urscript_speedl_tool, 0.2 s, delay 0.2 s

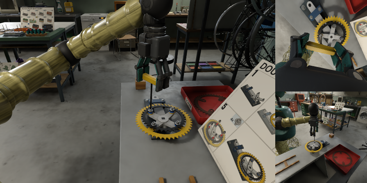R 48 251 525, 0 100 0, 64 0 -77, 79. Base. Camera 1312, 0 48 87, 100 0 0

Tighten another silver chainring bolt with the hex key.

speedl(in_tool([-0.005, -0.004, -0.016, 0.00, 0.00, 0.00]), a=5)
rq_move(98)
set_base([0.000, 0.000, 0.00])
